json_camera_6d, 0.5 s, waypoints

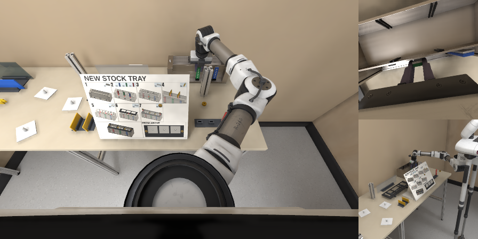R 115 -296 811, 1 30 95, 100 1 -1, 21. Base. Head 0 57. Camera 614, 0 -54 -84
{"arm": {"position": [0.115, -0.296, 0.811], "rotation": [0.015, -0.953, 0.303, 1.000, 0.012, -0.013], "gripper": 0.021}, "base": [0.000, 0.000, 0.000], "head": [0.000, 1.001]}

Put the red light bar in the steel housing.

{"arm": {"position": [0.115, -0.302, 0.795], "rotation": [0.015, -0.952, 0.305, 1.000, 0.011, -0.013], "gripper": 0.034}, "base": [-0.001, 0.000, 0.000], "head": [0.001, 1.000]}
